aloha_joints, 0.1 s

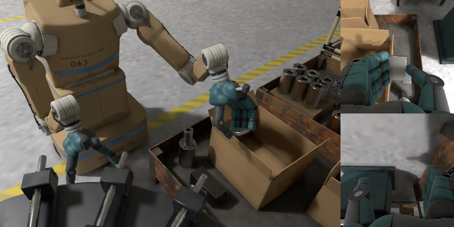R joints 30 3 138 -3 -110 -83, 551 -202 369, 47 0 -88, 0 100 0, 156, tips 0 -96 181, 43 93 184, 14 93 184, -14 93 184, -43 93 184. L joints 65 35 104 27 -104 112, 781 271 511, 55 0 -84, 0 -100 0, 45, tips 0 37 180, 43 -34 184, 14 -34 184, -14 -34 184, -43 -34 184. Torso joints 7. Camera 1175 -322 1167, -60 45 -66, 60 80 0
[1.130, 0.619, 1.817, 0.477, -1.819, 1.953, 0.29, 0.000, 0.037, 0.180, 0.043, -0.034, 0.184, 0.014, -0.034, 0.184, -0.014, -0.034, 0.184, -0.043, -0.034, 0.184, 0.521, 0.050, 2.407, -0.058, -1.927, -1.457, 1.00, 0.000, -0.096, 0.181, 0.043, 0.093, 0.184, 0.014, 0.093, 0.184, -0.014, 0.093, 0.184, -0.043, 0.093, 0.184, 0.007]

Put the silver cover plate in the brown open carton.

[1.080, 0.766, 1.801, 0.613, -1.728, 1.965, 0.19, 0.000, 0.025, 0.177, 0.043, -0.027, 0.182, 0.014, -0.027, 0.182, -0.014, -0.027, 0.182, -0.043, -0.027, 0.182, 0.522, 0.048, 2.406, -0.062, -1.928, -1.459, 1.00, 0.000, -0.096, 0.181, 0.043, 0.093, 0.184, 0.014, 0.093, 0.184, -0.014, 0.093, 0.184, -0.043, 0.093, 0.184, 0.007]
